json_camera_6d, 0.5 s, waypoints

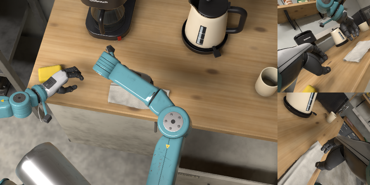R -1 -13 1474, -4 38 92, 99 10 0, 45, tips 15 17 125, 24 77 125, 6 77 125. L -223 -37 1497, 54 1 84, -46 84 28, 25, tips 15 -27 124, 24 -67 126, 7 -67 125. Camera 2344, -2 -38 -92
{"right": {"position": [-0.001, -0.013, 1.474], "rotation": [0.095, -0.920, 0.381, 0.995, 0.102, 0.000], "gripper": 0.045, "thumb": [0.015, 0.017, 0.125], "index": [0.024, 0.077, 0.125], "middle": [0.006, 0.077, 0.125]}, "left": {"position": [-0.223, -0.037, 1.497], "rotation": [0.709, 0.536, -0.458, -0.458, 0.844, 0.279], "gripper": 0.025, "thumb": [0.015, -0.027, 0.124], "index": [0.024, -0.067, 0.126], "middle": [0.007, -0.067, 0.125]}}

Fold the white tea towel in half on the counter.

{"right": {"position": [-0.007, 0.012, 1.544], "rotation": [0.073, -0.921, 0.383, 0.995, 0.043, -0.085], "gripper": 0.045, "thumb": [0.015, 0.016, 0.125], "index": [0.024, 0.077, 0.125], "middle": [0.006, 0.077, 0.125]}, "left": {"position": [-0.223, -0.037, 1.496], "rotation": [0.709, 0.536, -0.459, -0.458, 0.844, 0.279], "gripper": 0.025, "thumb": [0.015, -0.026, 0.124], "index": [0.024, -0.068, 0.125], "middle": [0.007, -0.067, 0.125]}}
